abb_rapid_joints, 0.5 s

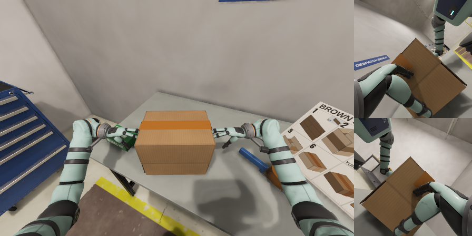R joints 33 33 1 89 143 -106 -29, 474 -174 152, -4 66 -75, 4 75 65, 81, tips 13 -11 103, 17 88 105, 3 88 105. L joints 34 24 12 88 143 -122 -19, 474 183 150, -4 -66 -75, -3 75 -66, 81, tips 13 10 103, 18 -86 105, 4 -87 105. Torso joints 233. Base. Head 0 33. Camera 155 0 566, 76 0 -66, 0 -100 0
T_ROB_R: MoveAbsJ [32.7,33.2,1.0,88.9,143.3,-106.0,-29.0], vmax, fine, tool0;
T_ROB_R: g_MoveTo 80.6;
T_ROB_R: Set_thumb [12.6,-10.6,103.2];
T_ROB_R: Set_index [17.3,87.5,104.7];
T_ROB_R: Set_middle [3.5,88.0,105.2];
T_ROB_L: MoveAbsJ [33.9,24.2,12.0,87.6,142.9,-122.2,-18.8], vmax, fine, tool0;
T_ROB_L: g_MoveTo 80.6;
T_ROB_L: Set_thumb [12.5,10.4,103.2];
T_ROB_L: Set_index [17.7,-85.7,105.4];
T_ROB_L: Set_middle [3.6,-87.2,105.0];
Set_torso [233.0];
Set_base [0.0,0.0,0.0];
Set_head [0.0,32.9];

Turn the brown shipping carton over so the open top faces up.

T_ROB_R: MoveAbsJ [29.7,31.6,-0.9,85.4,150.6,-100.8,-15.2], vmax, fine, tool0;
T_ROB_R: Set_thumb [12.8,-10.5,103.5];
T_ROB_R: Set_index [19.1,97.2,100.9];
T_ROB_R: Set_middle [2.5,101.0,102.2];
T_ROB_L: MoveAbsJ [30.5,23.2,10.2,84.7,147.6,-114.9,-4.2], vmax, fine, tool0;
T_ROB_L: Set_thumb [12.6,10.7,103.8];
T_ROB_L: Set_index [16.9,-99.2,98.8];
T_ROB_L: Set_middle [3.5,-100.8,102.4];
Set_base [0.0,-0.1,0.0];
Set_head [0.1,32.9];
